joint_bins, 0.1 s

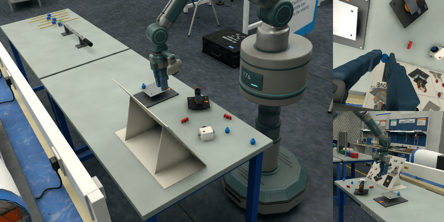R joints 10 42 94 3 44 -12, 614 -89 152, 0 4 -100, 0 100 4, 18. Torso joints 262. Base. Camera 1262 1043 915, -41 -72 -56, -83 55 -9

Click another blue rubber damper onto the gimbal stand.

135 129 125 128 130 121 27 128 128 128 128
